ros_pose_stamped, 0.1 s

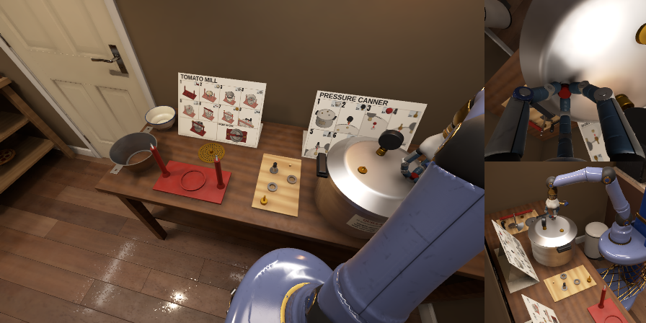R 453 -247 257, 1 -1 -100, 93 36 0, 16, tips 0 -16 146, 13 8 146, -14 8 145. Base. Camera 13 168 734, 62 14 -78, 22 -98 0
pose: {position: {x: 0.4531, y: -0.2472, z: 0.2569}, orientation: {x: 0.565, y: 0.825, z: -0.002, w: 0.007}}
gripper: {position: 0.0156}
thumb: {thumb_x: 0.0000, thumb_y: -0.0163, thumb_z: 0.1457}
index: {index_x: 0.0126, index_y: 0.0077, index_z: 0.1455}
middle: {middle_x: -0.0143, middle_y: 0.0082, middle_z: 0.1452}
base: {forward: 0.0000, left: 0.0000, turn_left: 0.000}

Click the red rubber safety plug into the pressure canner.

pose: {position: {x: 0.4518, y: -0.2463, z: 0.2497}, orientation: {x: 0.565, y: 0.825, z: -0.002, w: 0.001}}
gripper: {position: 0.0011}
thumb: {thumb_x: 0.0000, thumb_y: -0.0023, thumb_z: 0.1388}
index: {index_x: -0.0040, index_y: -0.0023, index_z: 0.1350}
middle: {middle_x: 0.0020, middle_y: -0.0025, middle_z: 0.1354}
